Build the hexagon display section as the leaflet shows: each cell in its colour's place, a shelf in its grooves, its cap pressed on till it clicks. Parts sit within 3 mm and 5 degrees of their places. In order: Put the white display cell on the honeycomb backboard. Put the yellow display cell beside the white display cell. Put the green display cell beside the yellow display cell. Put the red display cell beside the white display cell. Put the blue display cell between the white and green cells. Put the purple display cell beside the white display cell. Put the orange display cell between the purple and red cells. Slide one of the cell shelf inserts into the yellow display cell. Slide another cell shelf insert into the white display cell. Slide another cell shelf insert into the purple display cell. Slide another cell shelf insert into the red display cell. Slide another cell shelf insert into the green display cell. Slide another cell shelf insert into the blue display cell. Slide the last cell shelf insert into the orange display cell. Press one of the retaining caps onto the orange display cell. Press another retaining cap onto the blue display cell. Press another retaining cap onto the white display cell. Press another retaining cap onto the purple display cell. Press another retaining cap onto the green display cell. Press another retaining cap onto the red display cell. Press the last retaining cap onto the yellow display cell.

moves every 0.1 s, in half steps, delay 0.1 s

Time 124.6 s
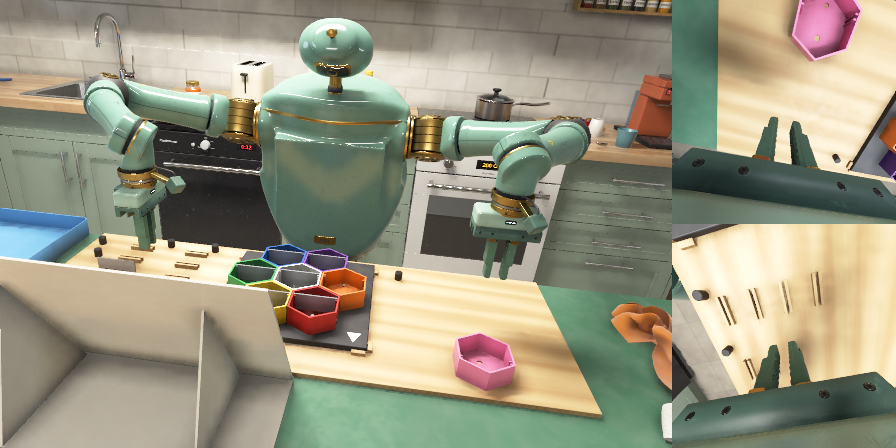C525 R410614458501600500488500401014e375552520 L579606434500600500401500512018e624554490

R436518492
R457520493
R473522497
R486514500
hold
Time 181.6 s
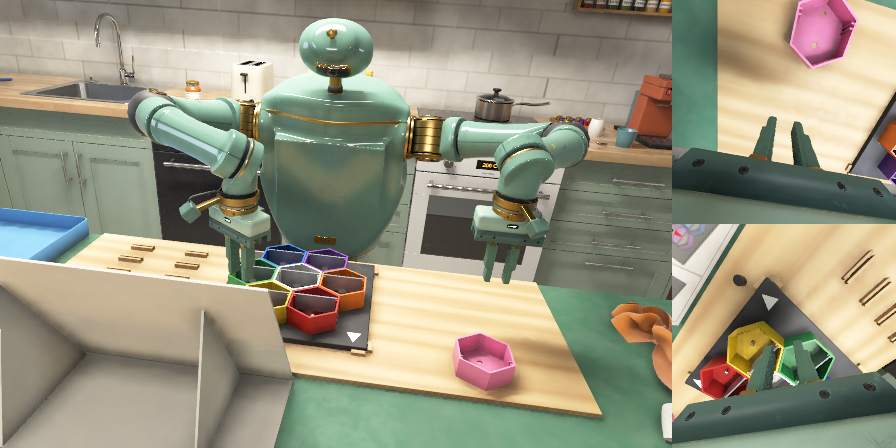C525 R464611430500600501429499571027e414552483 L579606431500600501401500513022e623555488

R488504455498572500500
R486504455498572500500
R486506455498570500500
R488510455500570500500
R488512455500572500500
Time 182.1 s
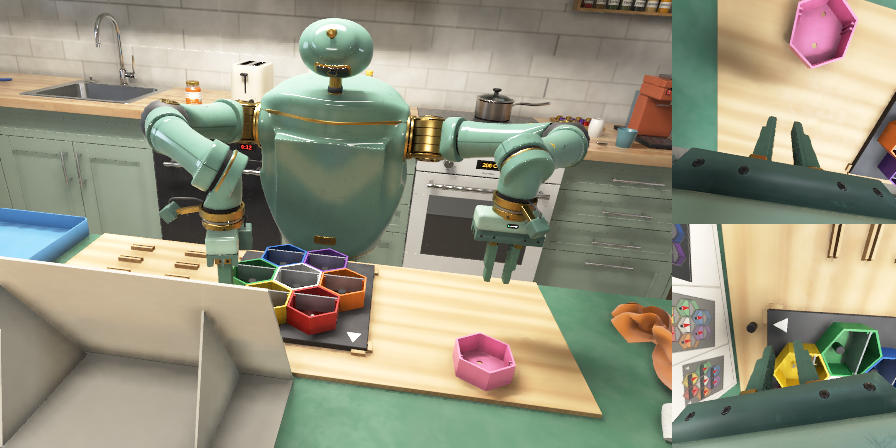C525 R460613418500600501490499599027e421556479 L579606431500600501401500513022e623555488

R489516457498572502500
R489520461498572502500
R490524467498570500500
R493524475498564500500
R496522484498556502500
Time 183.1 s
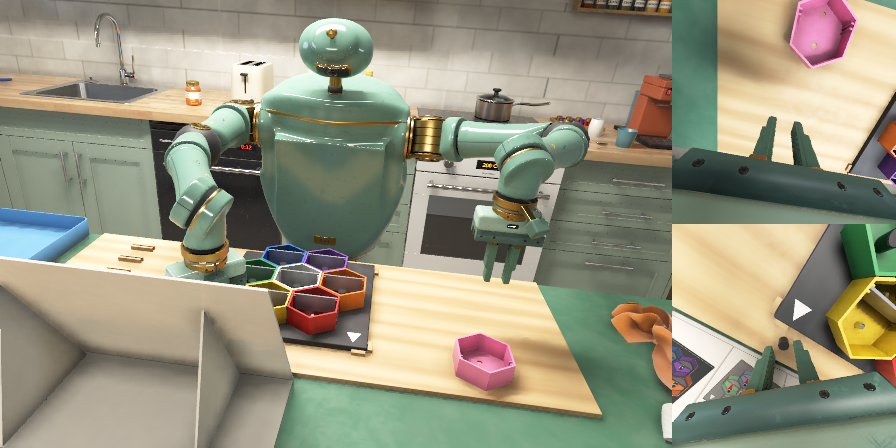C525 R457622405499600500579500562027e437566475 L579606431500600501401500513022e623555488

hold
hold
hold
R498498502
hold
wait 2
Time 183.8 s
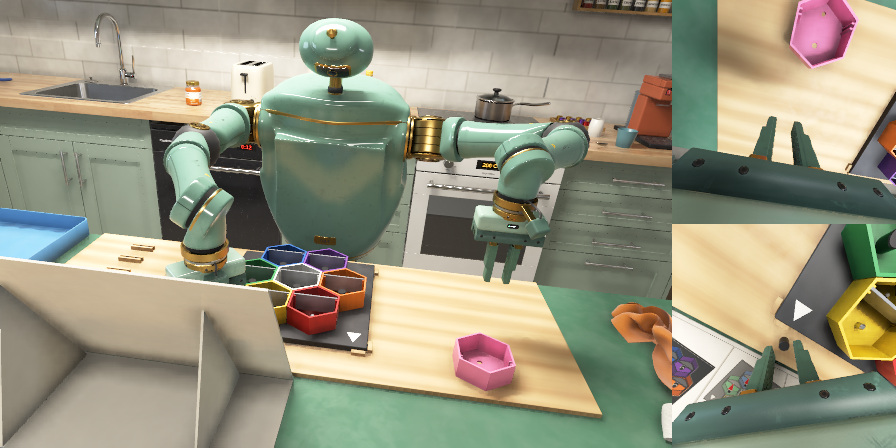C525 R456622405499600500578500562027e436566475 L579606431500600501401500513022e623555488

R500508502500502500500
R500518502
R500520502
R500518500
R500512500
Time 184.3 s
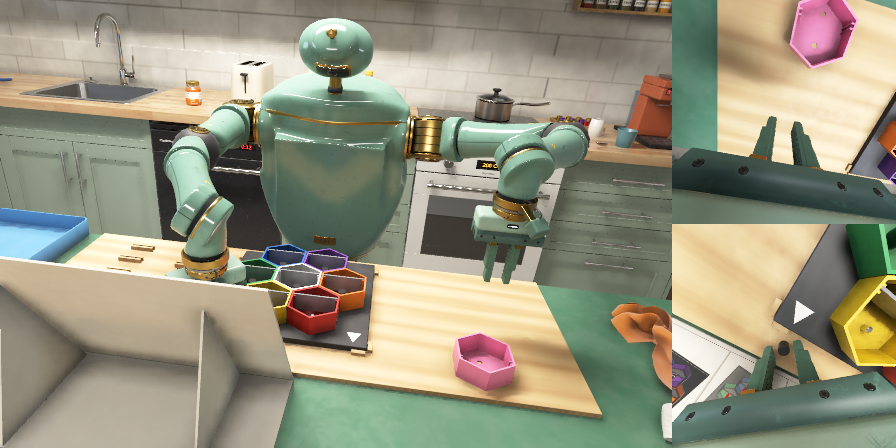C525 R456626406499600500579500561027e436568475 L579606431500600501401500513022e623555488

R500508502
R500504502
hold
hold
hold
R500500502498500498473
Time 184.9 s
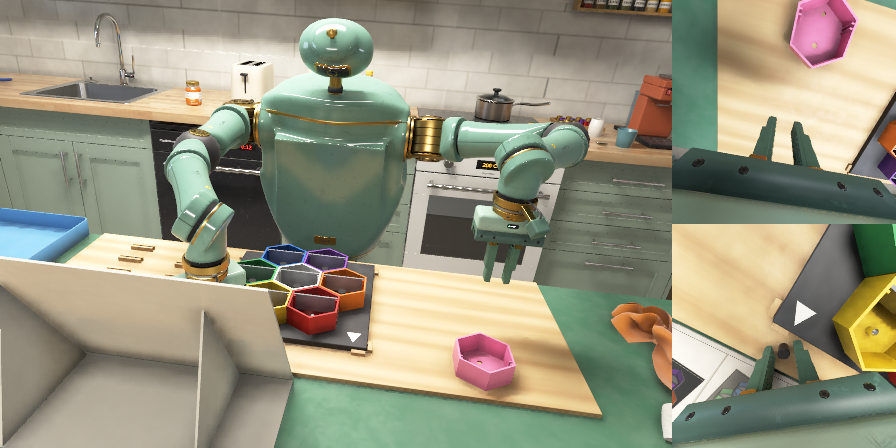C525 R456628405499600500579500561027e436569475 L579606431500600501401500513022e623555488

hold
R498498500500500500500
hold
hold
hold
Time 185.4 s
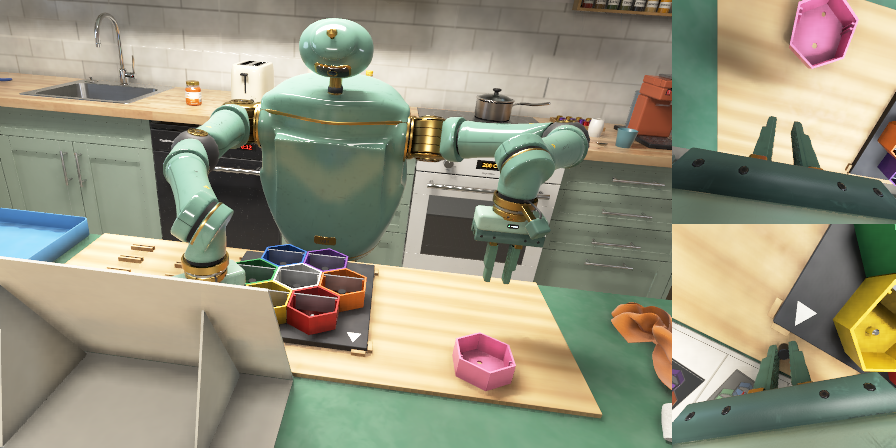C525 R456628405500600500579500561015e436569475 L579606431500600501401500513022e623555488

R500486502
R502472502500498500500
R504464503500486500500
R509462505500470500500
R519462510500458500500
R532462514500448500500
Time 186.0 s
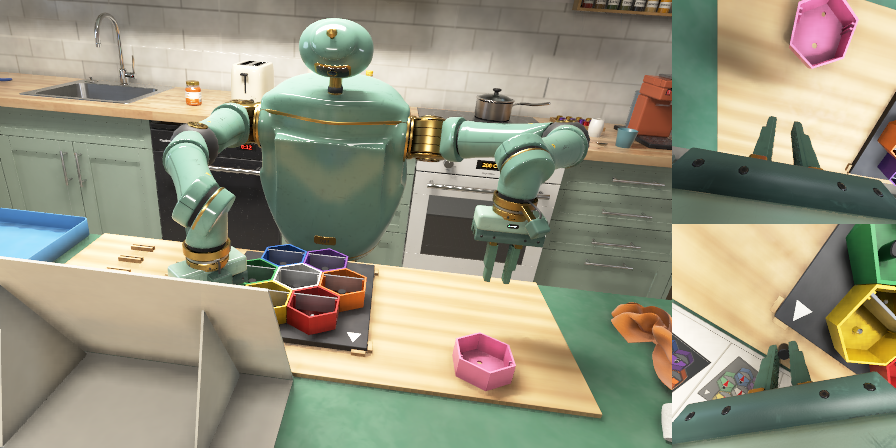C525 R457621406500600500572500570015e436565475 L579606431500600501401500513022e623555488

R540466517500438500500
R547472518500432500500
R549478520500430500500
R551482520500430500500
R551486520502432500500
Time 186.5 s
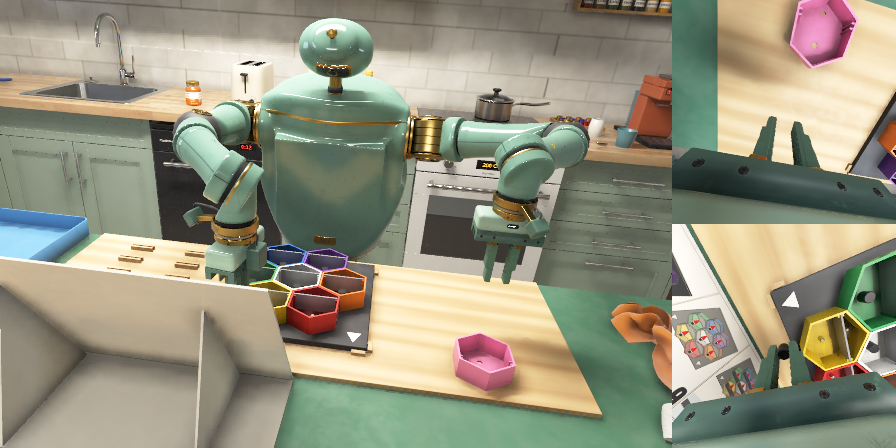C525 R467614409500600500527501596015e438559475 L579606431500600501401500513022e623555488

R551488520500432500500
R551490520500430500500
R553494520500430500500
R553498520500432500500
R553500522500432500500
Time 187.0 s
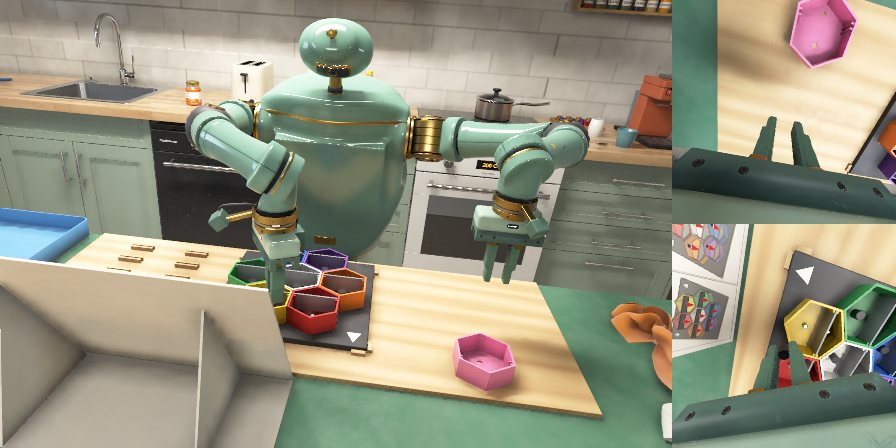C525 R483610415499600500456500590015e444556476 L579606431500600501401500513022e623555488

R551504520498438498500
R549508518498446498500
R536514516500456500500
R524520511500468500500
R511526505500482500500
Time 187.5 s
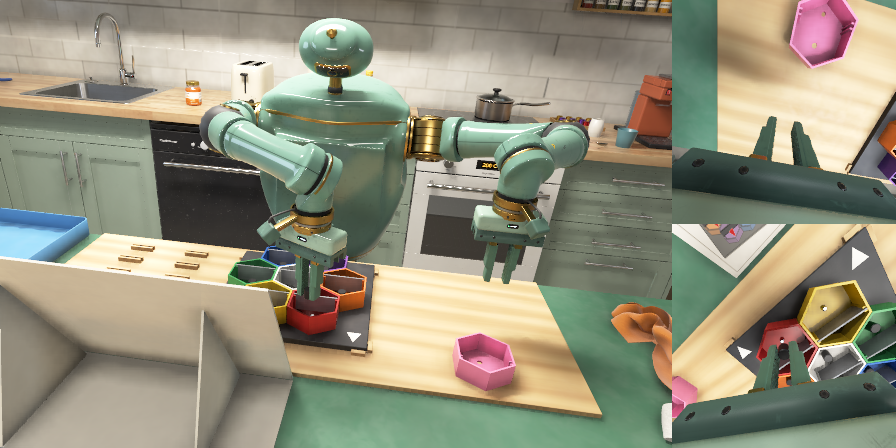C525 R496612420499600499415500553015e451556476 L579606431500600501401500513022e623555488

R504528501
R500526502
R500518502
R500510500
hold
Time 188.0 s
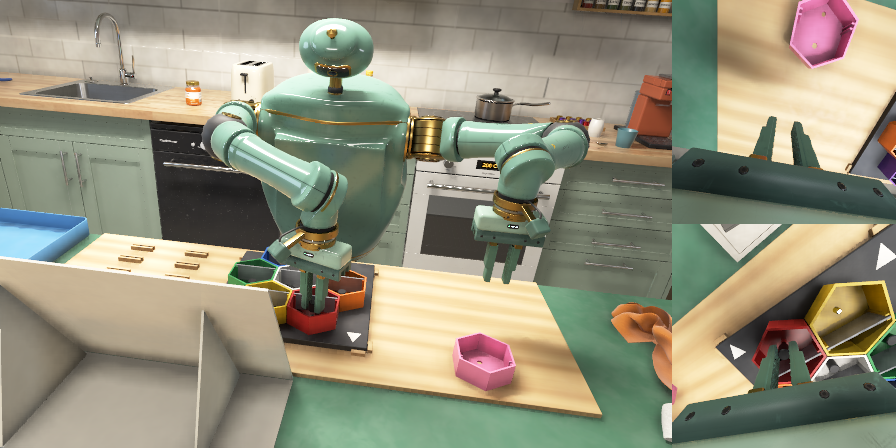C525 R498619420499600499411499546015e451560475 L579606431500600501401500513022e623555488

hold
hold
R498504502
R498510500
R498514500
R500514502
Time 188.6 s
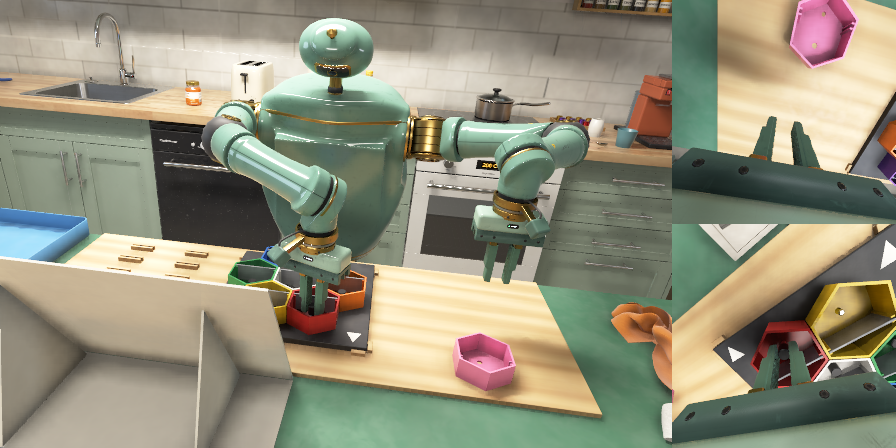C525 R497621420499600499411500546015e451561475 L579606431500600501401500513022e623555488

R500514502
R500514500
R500512500
R500514502
hold
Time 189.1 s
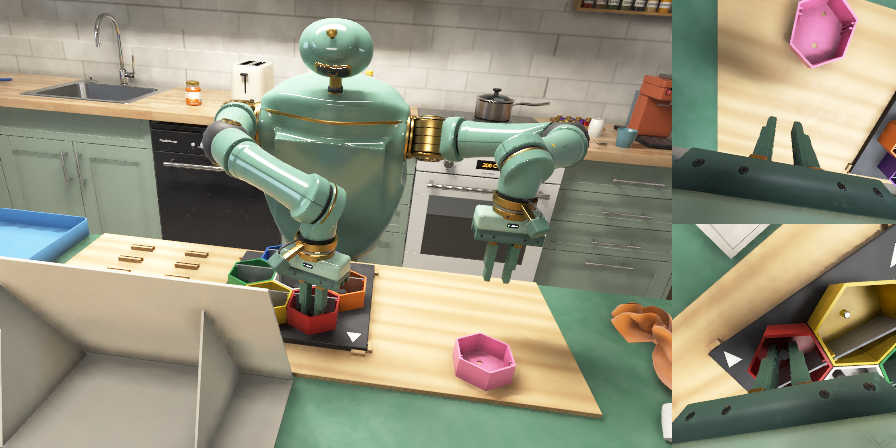C525 R497624420499600499411500546015e451563475 L579606431500600501401500513022e623555488

hold
R500504502
R500498502
R500496502
hold
hold
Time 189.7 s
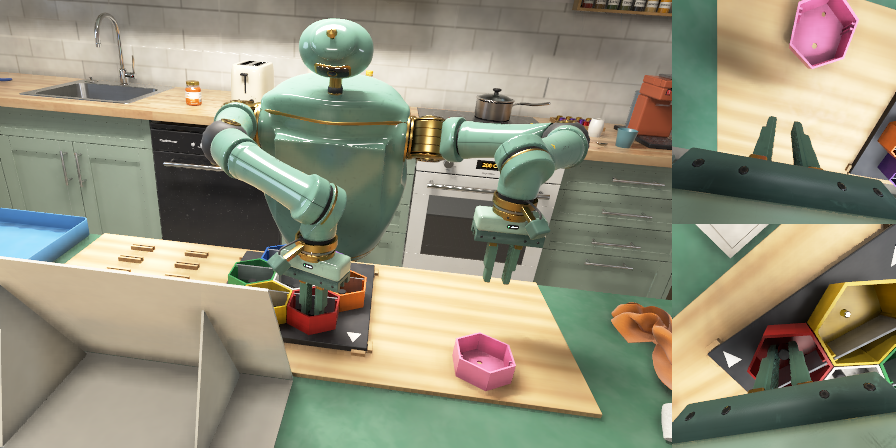C525 R497624420499600499411499546015e451563475 L579606431500600501401500513022e623555488

R500496502500498500514
R500496502500498500510
hold
hold
R498492502
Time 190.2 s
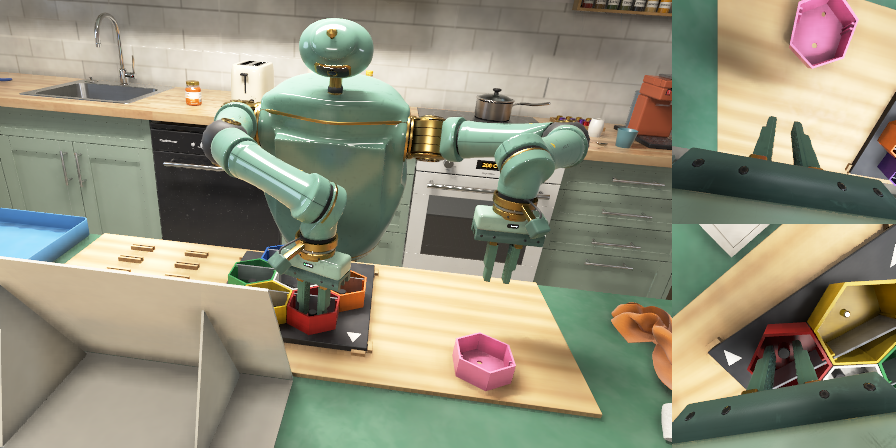C525 R498624420499600499411500545025e451563475 L579606431500600501401500513022e623555488

R498480502
R500468502
R500458500
R490452501
R472452505
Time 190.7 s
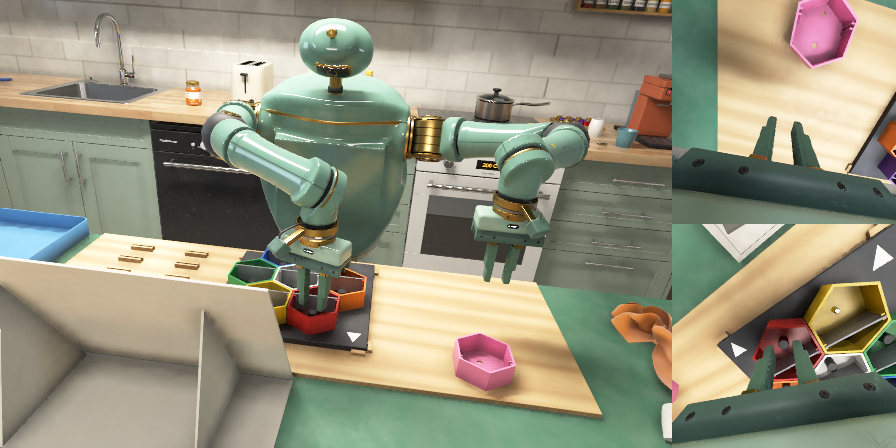C525 R497618420499600499411500546025e451559476 L579606431500600501401500513022e623555488

R449456508
R423462512
R407470514
R403476514
R401480514
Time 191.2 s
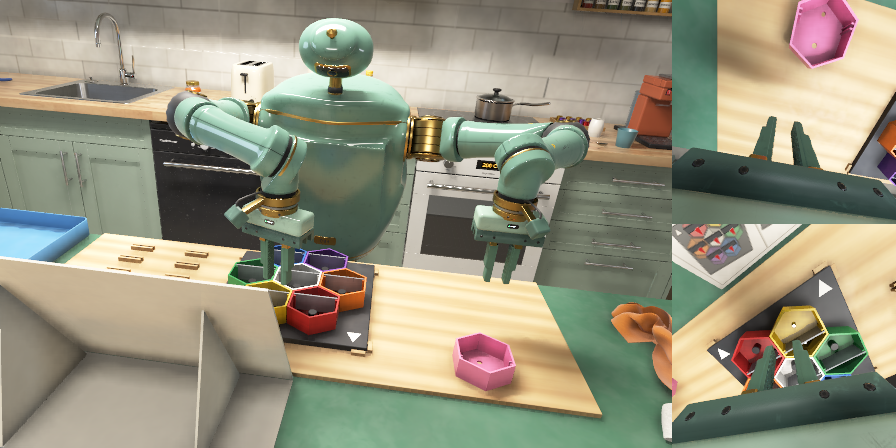C525 R479606423499600499411500545025e434551477 L579606431500600501401500513022e623555488

R399484515
R399488515
R399490515
R399492515
R399492515
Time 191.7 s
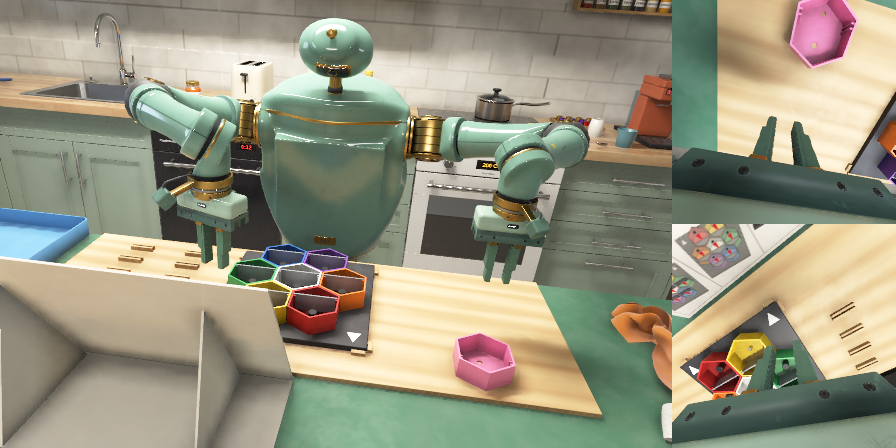C525 R454603426500600499411500545025e412547485 L579606431500600501401500513022e623555488

R401494516
R401496514500502502500
R399498515
R399500515
R403502514
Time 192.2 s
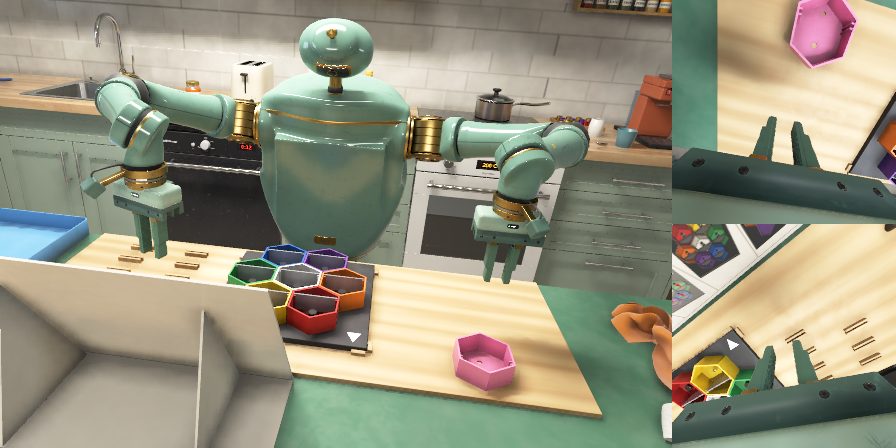C525 R424602431499600499411500546025e395547496 L579606431500600501401500513022e623555488

R405502514
R415506513
R431508511
R449510508500500500500
R464512504
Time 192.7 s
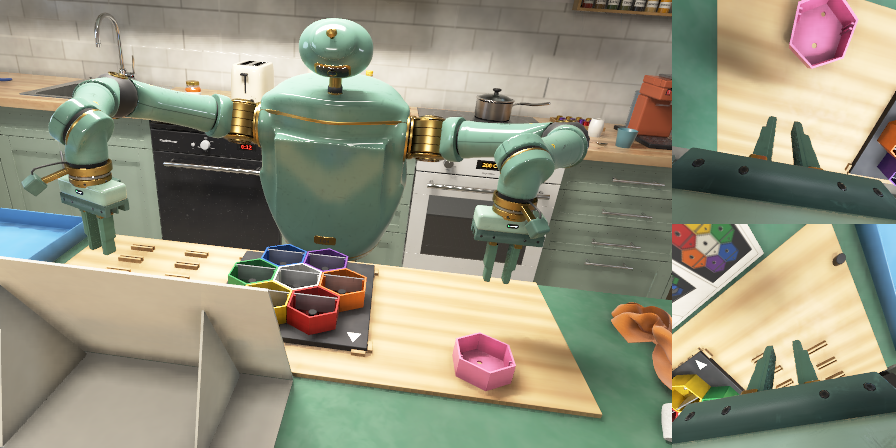C525 R403604434499600500411500546025e386549504 L579606431500600501401500513022e623555488

R478512505
hold
hold
R500498500
hold
hold
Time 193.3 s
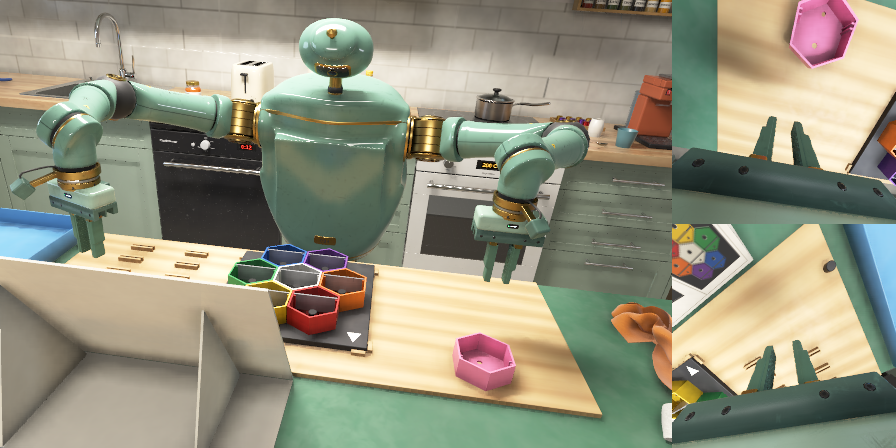C525 R397606435499600500411500546025e384550506 L579606431500600501401500513022e623555488

B501500500
B505500500
B510500500
B513500500
B513500500
B509500500
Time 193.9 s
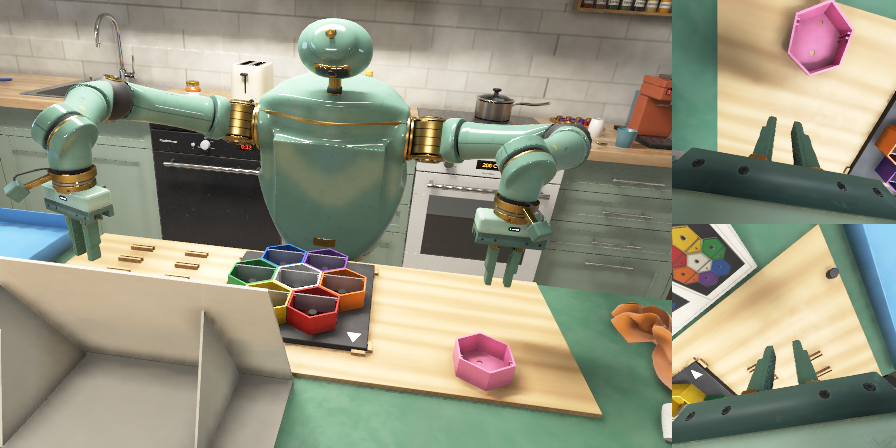C525 R397606431499600500411500546025e384550502 L579606427500600501401500513022e622555484

B504500500
hold
hold
hold
R486488500500498500500
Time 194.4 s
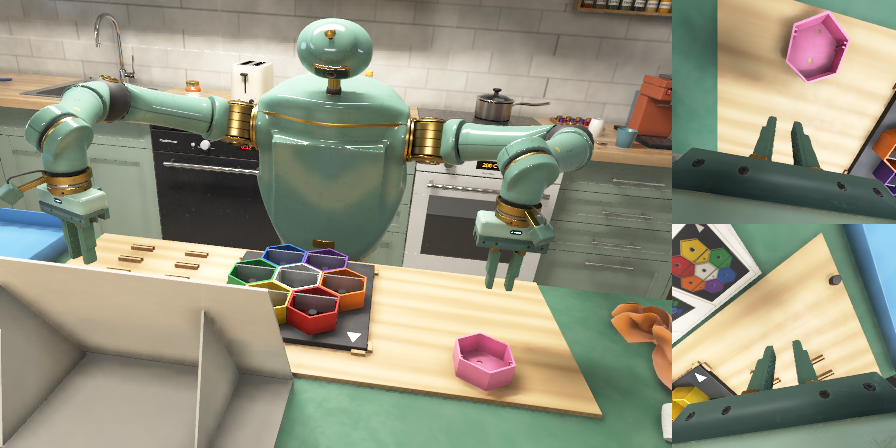C525 R397606429499600499411500546025e384550500 L578606425500600501401500513022e622555482

R470478500500496500500
R451482498500496500500
R433496494500496500500
R418514492500496500500
R412530493500496500500
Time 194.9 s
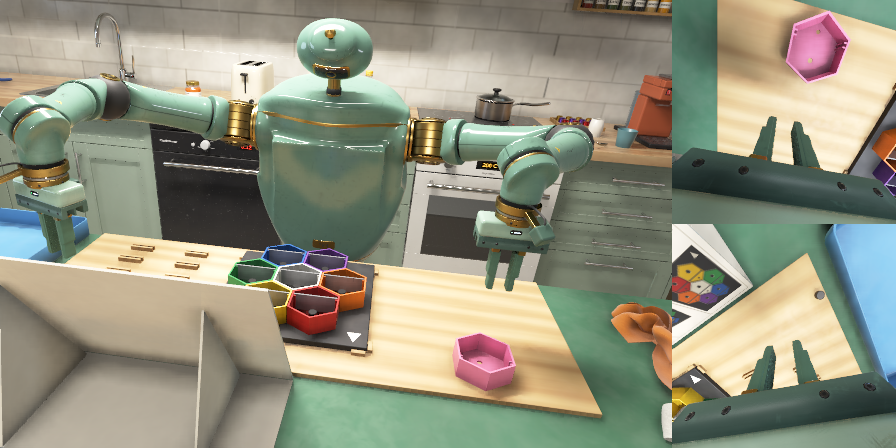C525 R386603428500600500410500543025e383550500 L579606425500600501401500513022e622555482

R419546494500496502500
R431556495498496502500
R453558496498496500500
R471552498500496500500
R488542500500496502500
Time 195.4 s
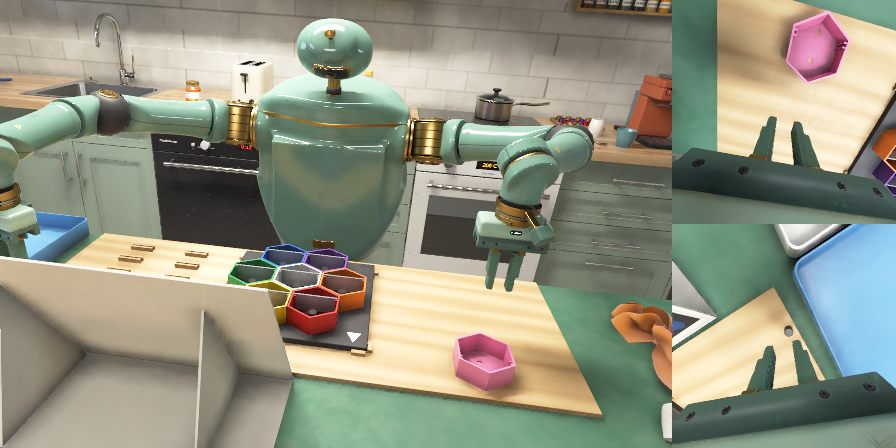C525 R367615426500600500408500540025e384558497 L578606425500600501401500513022e622555482

R496532500498496502500
R498518500
hold
R500498500500500500500
hold
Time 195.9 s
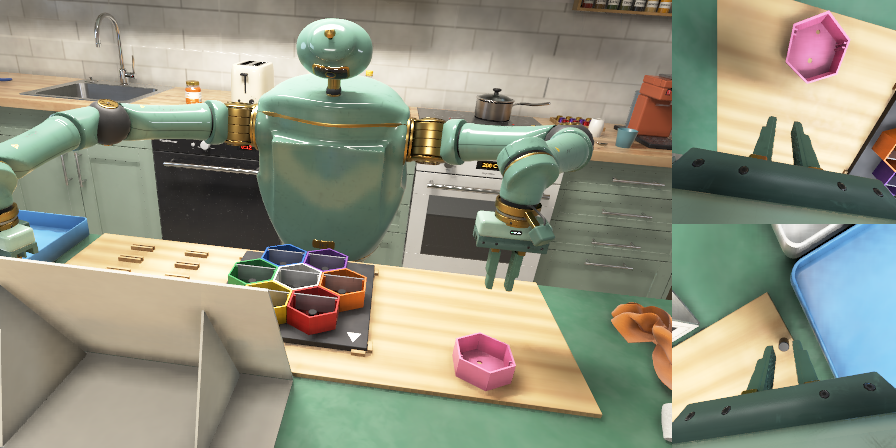C525 R365623426499600500407500538025e384562496 L578606425500600501401500513022e622555482

hold
R502510502
R502520504
R500522504
R500516502
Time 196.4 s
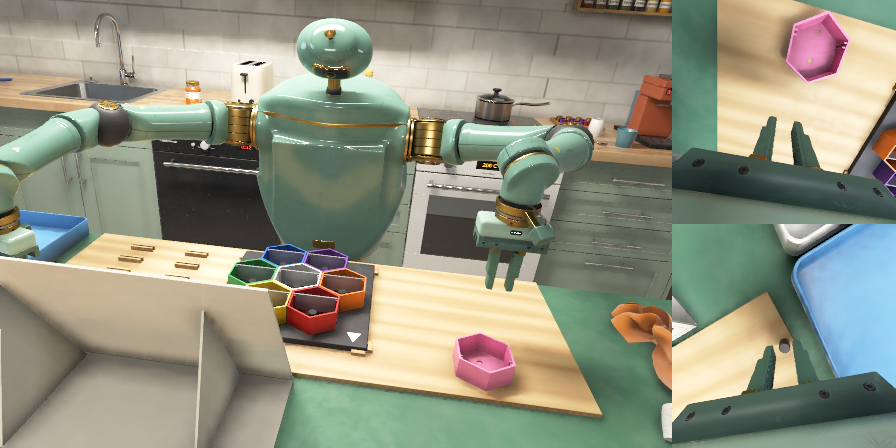C525 R365625426499600500407499537025e384563496 L579606425500600501401500513022e622555482

R500512500
R500508500
R500504500
hold
hold
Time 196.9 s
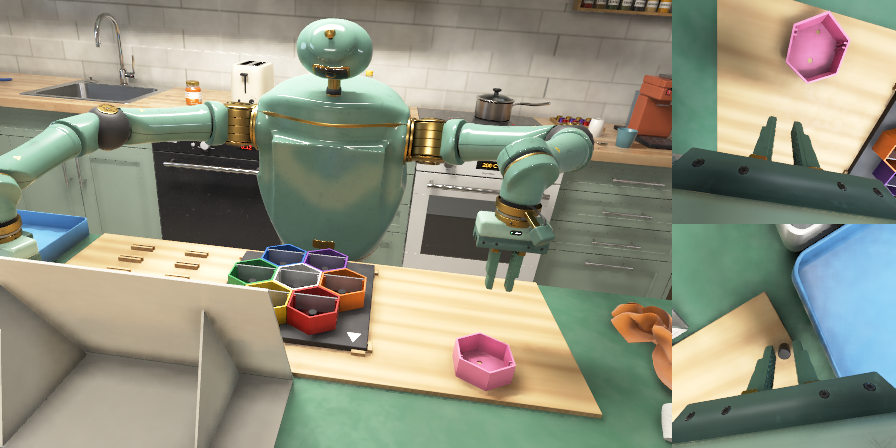C525 R365628426499600500407500537025e384564496 L578606425500600501401500513022e622555482

R500498502500500500475
hold
hold
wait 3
R500492502
R502484502
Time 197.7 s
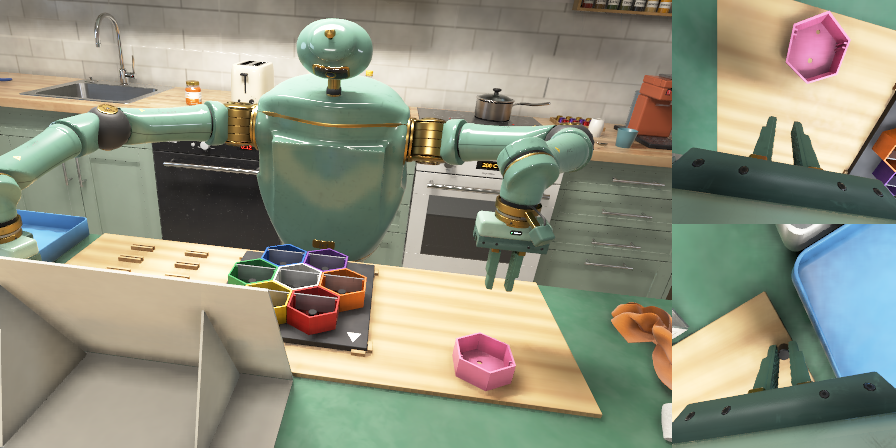C525 R365628426499600500407500537015e384564496 L578606425500600501401500513022e622555482

R510472501500498500500
R524464501500494500500
R546462500500494500500
R566464500500494500500
R587468499500494500500
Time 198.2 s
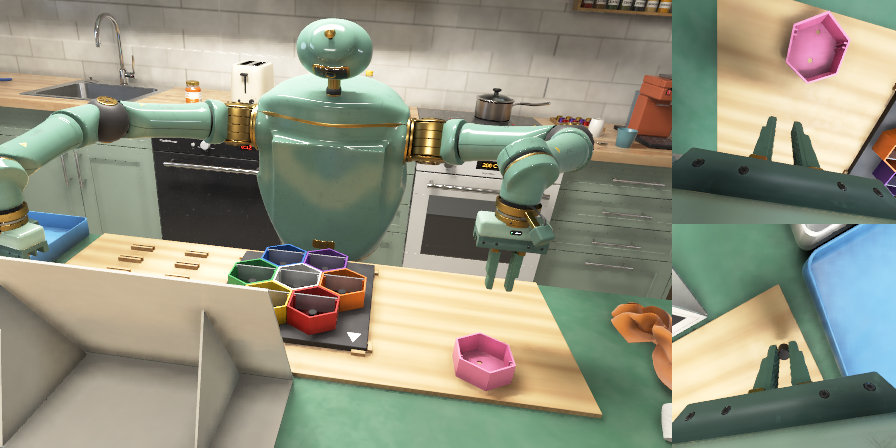C525 R371621426499600500406499535015e383560497 L578606425500600501401500513022e622555482

R601472500502494498500
R607476499502494498500
R607480499500494500500
R607484499500492500500
R607486501500494498500
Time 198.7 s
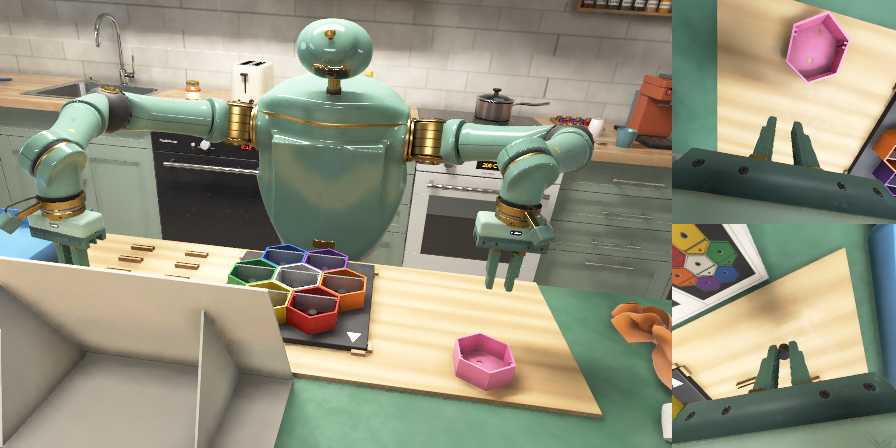C525 R397614425499600500404499529015e385555496 L578606425500600501401500513022e622555482

R609490501500494498500
R609490499500494498500
R609492499502494498500
R609494499502494500500e548488466
R607496499500492500500
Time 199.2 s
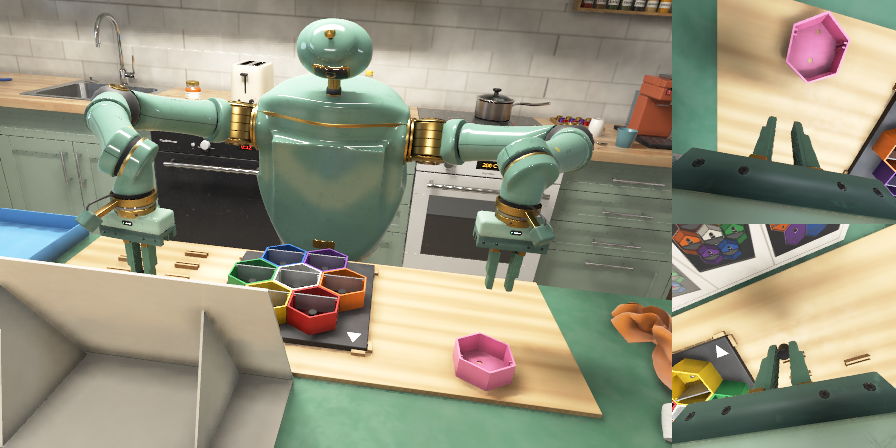C525 R427611424499600500403500524015e394552488 L578606425500600501401500513022e622555482

R607496499
R607500501500494498500
R607502499500492498500
R607504499500494500500
R601508500498494500500
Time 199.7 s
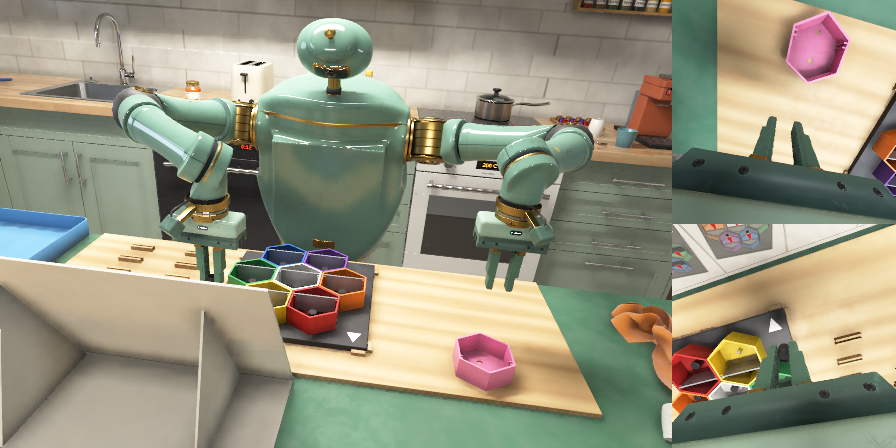C525 R456611423499600500401499517015e410551478 L578606425500600501401500513022e622555482

R583514500498494498500
R560518499500494498500
R532524498
R510528501
R498526502
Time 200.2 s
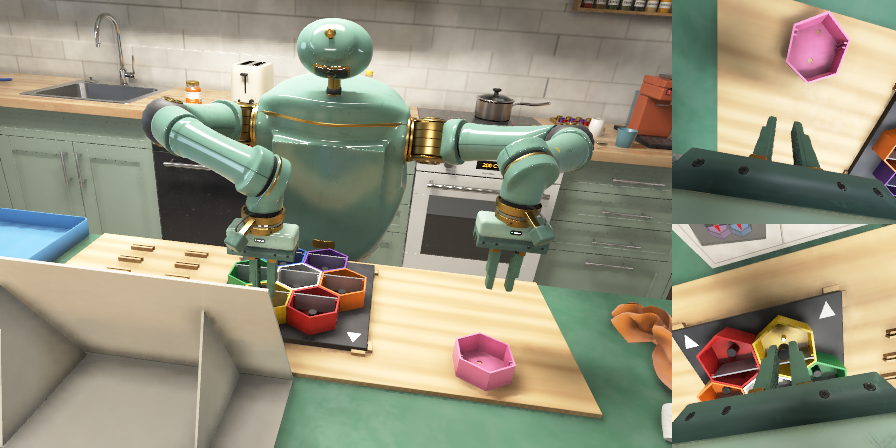C525 R476616423499600500401499512015e424554472 L579606425500600501401500513022e622555482

R496520502
R500510500
hold
hold
R498498502
